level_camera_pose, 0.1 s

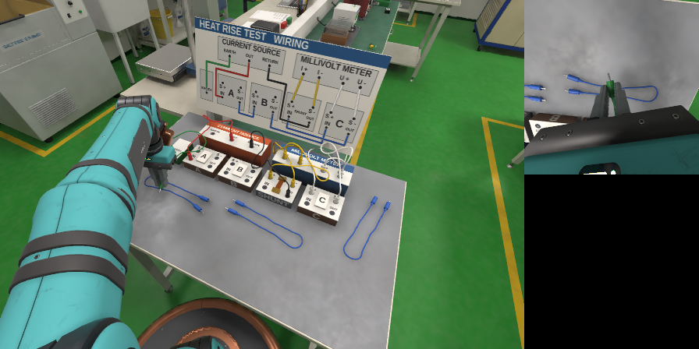R -290 587 466, -2 99 -13, -99 0 12, 12. Camera 1484, 1 76 65, 100 -2 0
R428647366498599487401500512012

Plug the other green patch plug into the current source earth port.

R429644369499600494401500513000
